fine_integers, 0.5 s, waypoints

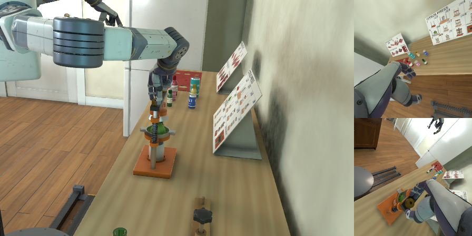R 448 -293 274, 1 0 -100, 18 98 0, 38, tips 15 20 124, 24 73 125, 6 74 125, -10 41 66, -22 39 59. L 471 328 383, 0 0 -100, -100 0 0, 52, tips 15 -13 124, 24 -80 125, 7 -80 125, -10 -40 66, -21 -39 60. Base. Camera 35 -1243 636, 43 82 -38, 90 -44 7
44826,-29291,27402,2779,31216,8,3844,1490,1991,12420,2415,7300,12495,623,7371,12534,-977,4055,6619,-2169,3895,5942,47097,32841,38270,-22155,22191,0,5227,1473,-1278,12444,2380,-7996,12538,656,-8014,12526,-974,-4015,6569,-2100,-3864,5988,0,0,0

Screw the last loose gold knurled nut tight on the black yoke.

44559,-29384,27202,2829,31218,-4,2919,1490,2491,12420,2415,6900,12495,623,6871,12534,-978,4051,6578,-2141,3901,5873,47038,32838,38231,-22201,22240,60,5254,1481,-1265,12435,2425,-7988,12537,653,-8020,12522,-979,-4013,6554,-2070,-3859,5995,-1,6,-1
